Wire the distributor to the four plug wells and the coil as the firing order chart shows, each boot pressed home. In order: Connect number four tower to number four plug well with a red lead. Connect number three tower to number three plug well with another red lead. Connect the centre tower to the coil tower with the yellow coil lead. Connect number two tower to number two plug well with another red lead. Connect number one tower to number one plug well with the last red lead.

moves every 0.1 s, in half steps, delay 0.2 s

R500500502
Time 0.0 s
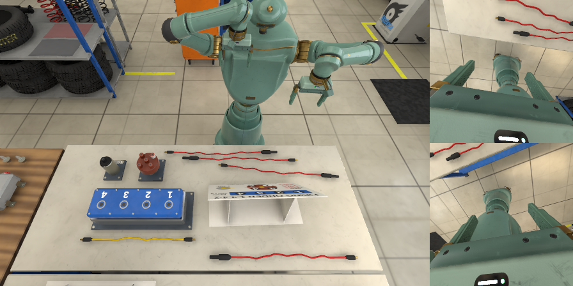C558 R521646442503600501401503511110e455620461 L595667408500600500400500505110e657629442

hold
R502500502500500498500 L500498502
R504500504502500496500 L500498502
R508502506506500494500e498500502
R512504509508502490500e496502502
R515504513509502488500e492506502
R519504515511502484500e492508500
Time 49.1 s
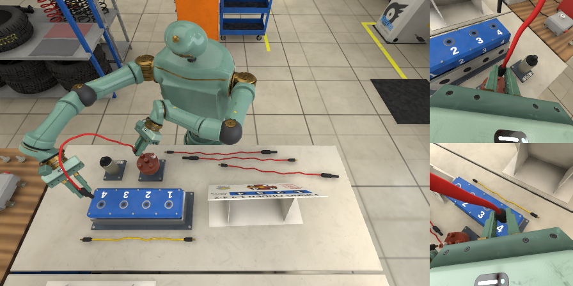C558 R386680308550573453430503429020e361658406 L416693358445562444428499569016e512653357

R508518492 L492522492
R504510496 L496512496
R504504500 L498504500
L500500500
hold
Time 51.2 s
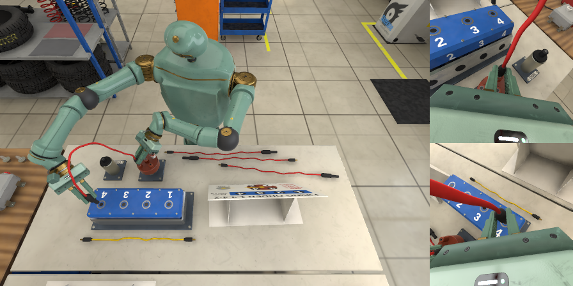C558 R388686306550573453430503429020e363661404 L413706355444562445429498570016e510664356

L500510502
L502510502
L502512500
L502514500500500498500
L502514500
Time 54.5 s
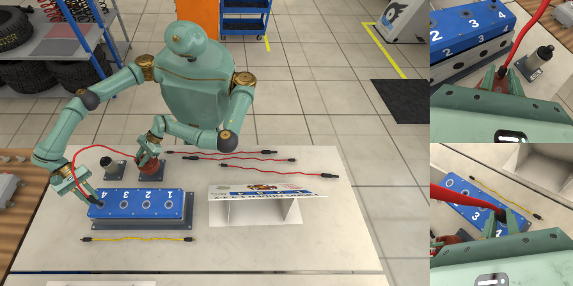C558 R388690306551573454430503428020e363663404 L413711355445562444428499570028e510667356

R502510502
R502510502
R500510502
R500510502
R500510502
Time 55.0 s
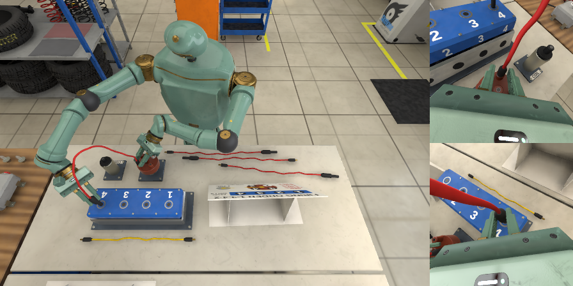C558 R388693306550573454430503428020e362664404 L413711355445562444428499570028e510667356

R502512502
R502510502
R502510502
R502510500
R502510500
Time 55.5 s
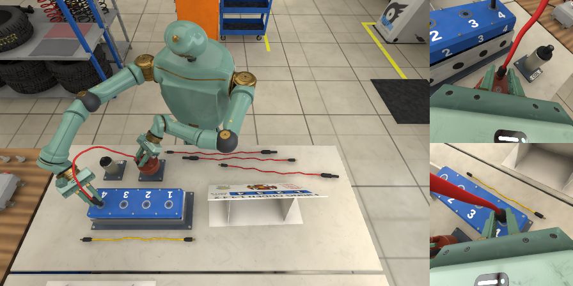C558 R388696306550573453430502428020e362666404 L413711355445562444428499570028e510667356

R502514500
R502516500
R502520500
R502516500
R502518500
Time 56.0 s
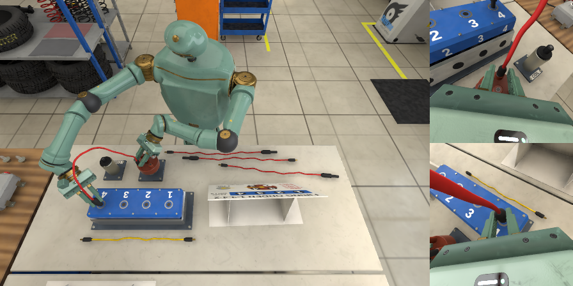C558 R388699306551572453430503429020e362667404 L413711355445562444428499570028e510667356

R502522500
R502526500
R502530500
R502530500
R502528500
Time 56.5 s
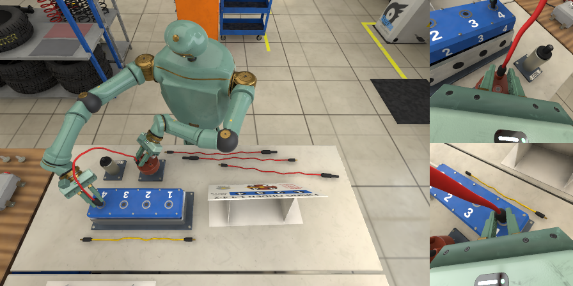C558 R388700306551572452430502429020e362668405 L413710355445562444428499570028e510667356

R502528500
R502528500
R502526500
R502528500
R500502498500500500500
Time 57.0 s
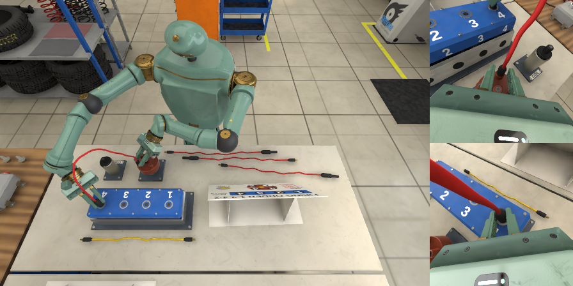C558 R388703306551572452430502429020e362670405 L413710355445562444428499570028e510667356

R502502498502498502500
hold
hold
hold
hold
hold
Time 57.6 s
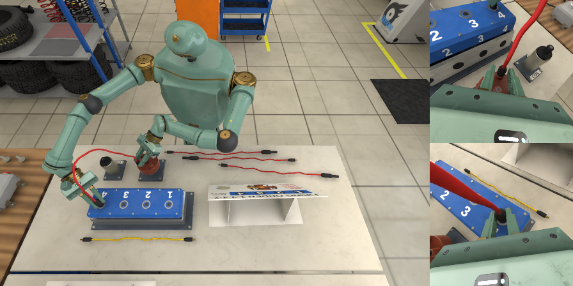C558 R388703306551572453430503428020e362670405 L413710355445562444428499570028e510667356

R502498500502500502500
R502496500
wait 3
R502494500
hold
R502492502
hold
hold
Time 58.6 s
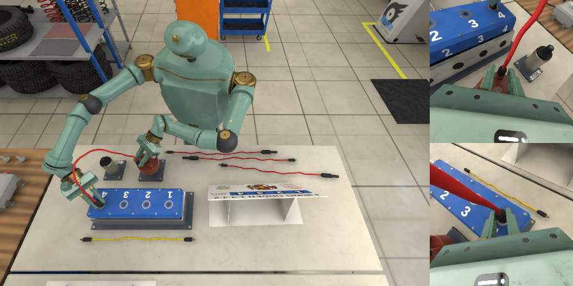C558 R388703306551573454431503428020e362670404 L413711355445562444428499570028e510667356

R502492502498500500500
hold
hold
R502494502
R502496502500500500515
R502496502500500500514
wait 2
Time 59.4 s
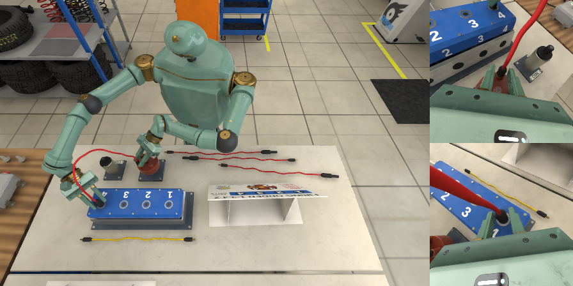C558 R388702306551573454430503428034e363669404 L413710355445562444428499570028e510667356

hold
R496496506 L506494506
R494488510 L512488511
R485476517 L517480517
R477466523 L525470523
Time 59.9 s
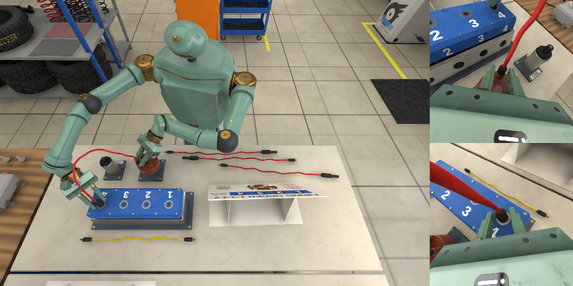C558 R388702307551573454430503428034e362669405 L414710356445562444429499570028e510667356

R471454529 L539458524
R468444535 L553450522
R468438537500500502500 L563448517502500498500
R468440537502500504510 L566452511504502496511
R470450537508502506500 L558464507508504490500
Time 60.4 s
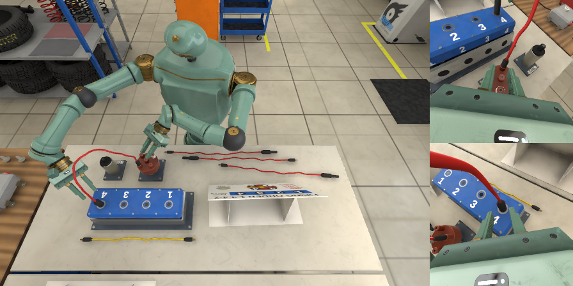C558 R380690314550573454430503428034e356665410 L424700361444562444429499570028e516661355

R476464537512504511500e489462518 L546482504513506485500
R480478537517506515500 L534500506517510481500
R482488537521508519500 L526514505521512477500
R484494537521508521500 L522520505521512473500
R484494537521508521500 L518520507521512473500
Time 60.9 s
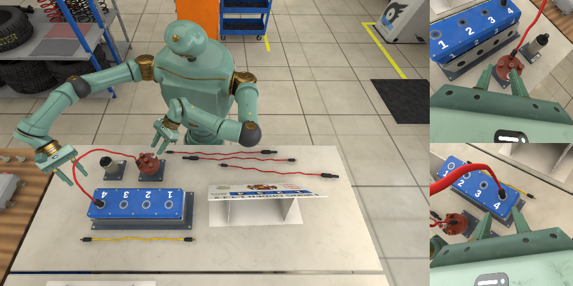C558 R374680323541582460427503432044e352656416 L437694363449574455433499574039e529653354

R486496539523508519500 L520518507521514473500
R492498542523506519500 L526518505519514473500
R502504546523502519500 L534518502517516473500
R510512550523500519500 L542516500517518473500
R519520557521496517500 L552516498515522475500
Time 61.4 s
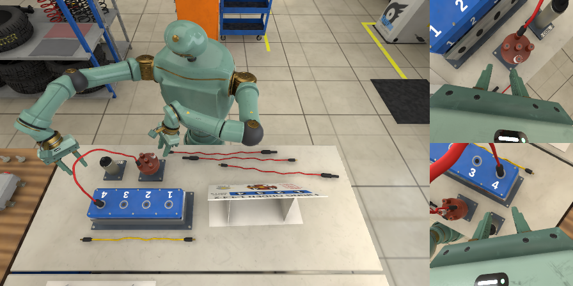C558 R371680334521595477422502437044e352648419 L444700364468592478445500583039e531651355

R529526561519494515500 L558516497513524477500
R535530564521492517500 L562518495511524474500
R535530564521492517500 L564516493509524474500
R535530564519492517500 L564516491509524474500
R535530564519490515500 L564516491507524474500
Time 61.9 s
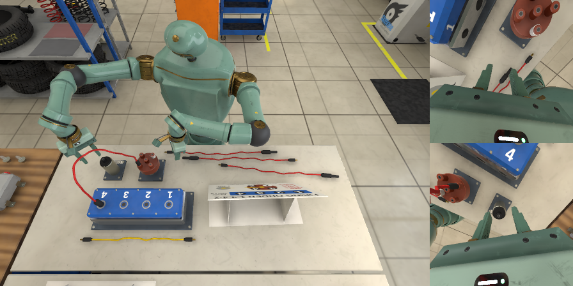C558 R378686348507600494425501434044e351646422 L458703363485599494462500593039e536652355

R535530566519490515500e506482500 L564516491505524472500
R535530566519492517500 L565514489505526472500
R537530566519492517500 L565514489503526472500
R537530564519492517500 L565514489501524472500
R535528564519492519500 L565514489499524472500
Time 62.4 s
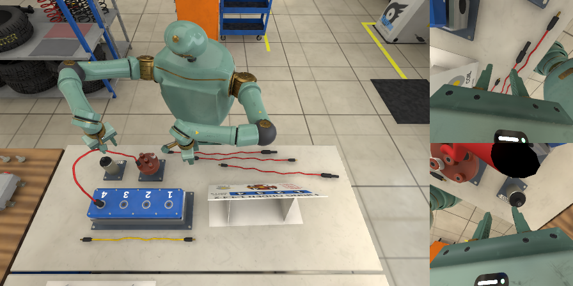C558 R388696367489599512430501429044e352642423 L478708359511599501488500599039e543651355

R535528566517492519500 L567514487499524472500
R533528564517492519500 L567514487497524472500
R533528564517492519500 L565512487497526472500
R533528564517492519500 L565512487495526474500e514502503
R531528561517492519500 L563514485495524474500e514508501
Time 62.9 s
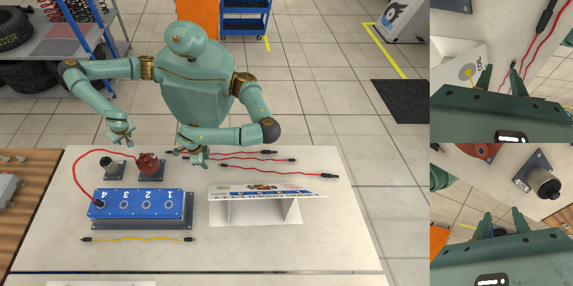C558 R396703382472593524435500424044e356638419 L493711356533594496509501600039e545650356

R533528562517492519500 L565514485493524474500
R533526562515492519500 L563512483491524474500
R533524562513492519500 L563508483489526473500
R533526562515494519500 L561508487489524473500
R532524555513494519500 L555508486489522477500
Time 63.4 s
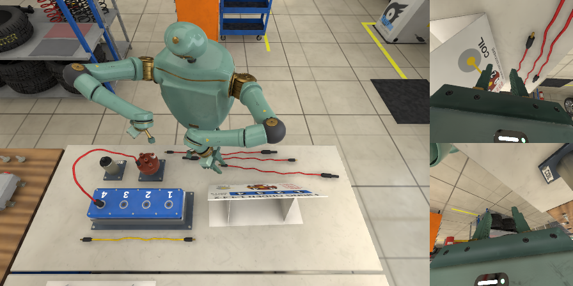C558 R405712398454582534441500419044e367635409 L510714351552584481532501595039e550650357

R528520547511494515500e556512458 L547510486491520482500
R520514535508496510500e539516470 L535506490493514486500
R511508525506498506500 L522502495494510490500
R503504512 L510500498
L502500500
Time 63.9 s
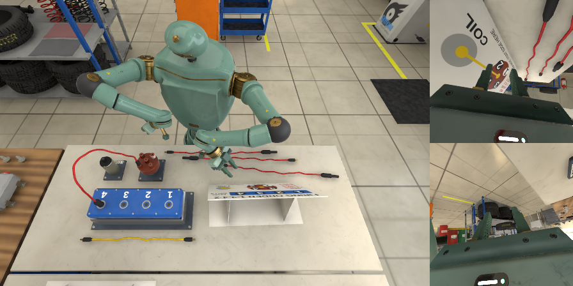C558 R412718411440570539445500416044e384637396 L523716348561571464549502587039e555651358

R502500500500500500500
hold
hold
B500500501
B501503507
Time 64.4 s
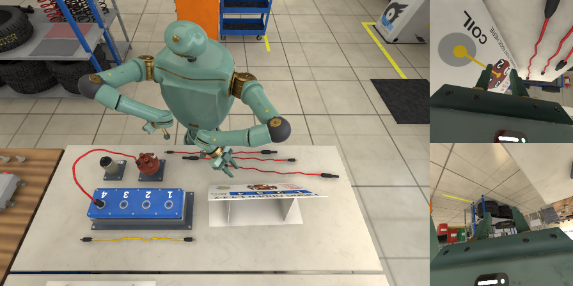C558 R413718412440570539445500416044e384637396 L524716347561571464550502587039e555651358

B502507520
B503512534
R504498500 B504516547
B505520558
B505523567
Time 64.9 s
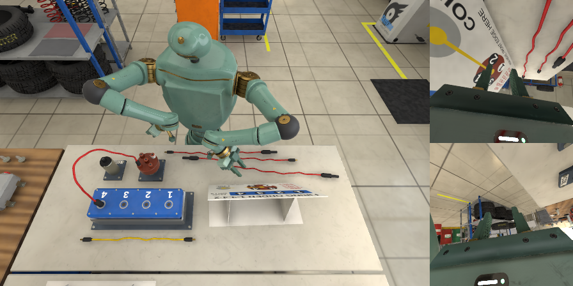C558 R420718405437570535452500412044e391637389 L535716349564570468543501590039e563651361

B506524571
B506525574
B506525572
B505524567
B505521560
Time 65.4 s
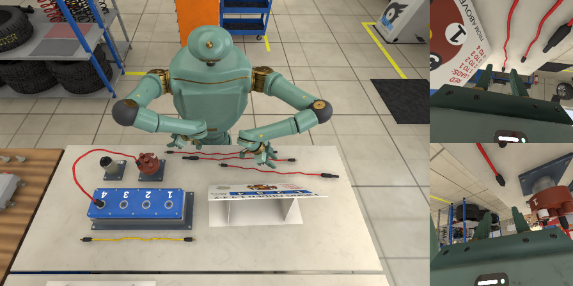C558 R452718385430570516478500402044e431637361 L579717364570571488516501599039e605651385

B505517551
B503513538
B502508523
B501503509
hold
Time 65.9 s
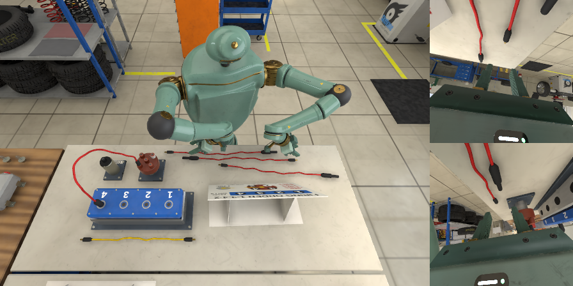C558 R473718379428570504494500400044e455637351 L602717378571571499500502600039e622651402

hold
hold
hold
hold
hold
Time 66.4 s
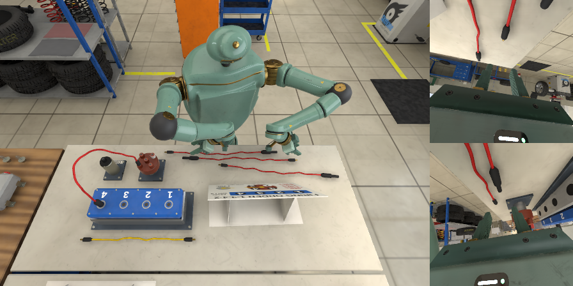C558 R474718378429570504495500400044e457637351 L602716379571571500499502600039e624651404

R500506502 L500506500
R500514502 L500514500
R498524500 L500524500
R496532500 L500532500
R494538500 L500538498
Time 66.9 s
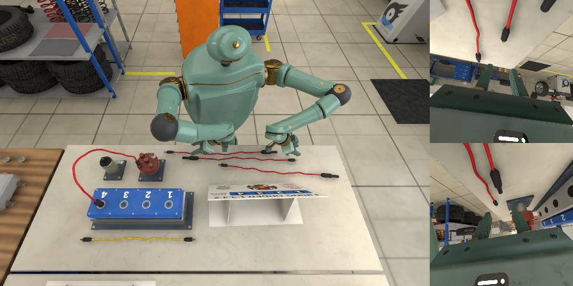C558 R474721378428570504495500400044e458640350 L602719379571571500499501600039e624653403

R496538500 L500538498
R498532500 L500530498
R498522500 L500518500
R498512502 L500510500
hold
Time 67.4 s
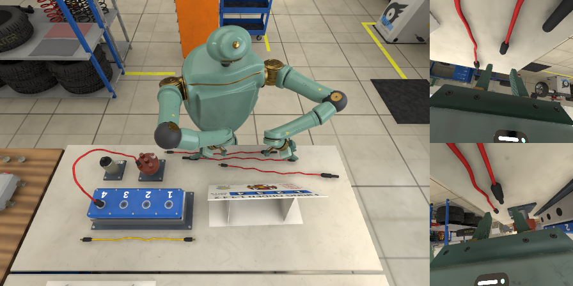C558 R473730378428570504495500400044e459646348 L603728378571570500499501600039e623659402

R500500500500502500500
L500500502
hold
hold
R500506502500500500489 L500506500
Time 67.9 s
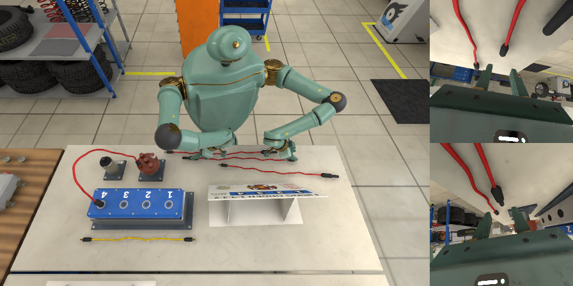C558 R473731378428570504494500400044e459648347 L603729378571571500499502600039e624661402

R500516500 L498516500
R500528500e502530494 L498526498e498530498
R500536500e504540494 L498534498498500500500
R498536500498500500500e502536494 L498536500
R498530500 L500532502
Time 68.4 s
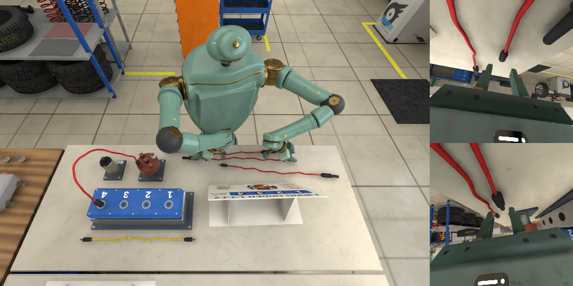C558 R473735378428570505494500400033e460651347 L602733378571570500499502600039e623664401

R500522500 L500522502
R500514502 L500512502
hold
hold
L500500500
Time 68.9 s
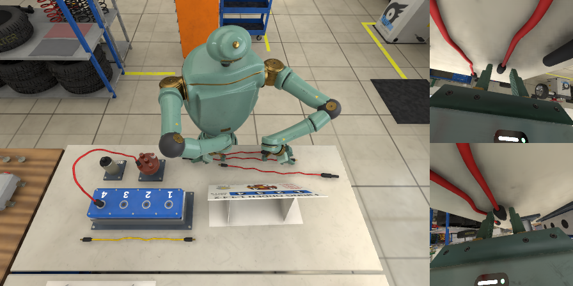C558 R473742378428570504494499400033e461659346 L602740378571570499499502600039e623671401

R500498500500500500467 L500500500500500500462
hold
hold
R500500502
R500496502 L500496502
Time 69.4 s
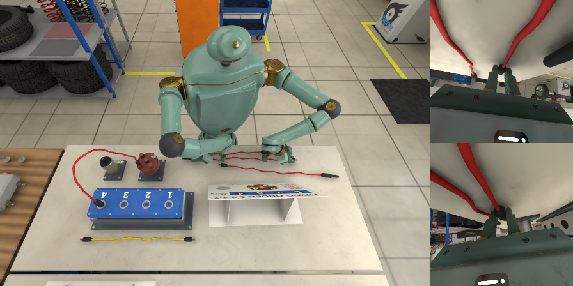C558 R473742378428570504494499400020e461658346 L602740378571571499499502600016e623671401

R500490502 L500490502
R500476502 L500476502
R500460502 L500458502
R500446500 L500444502
R500438500 L498438502
R500444500 L498444500
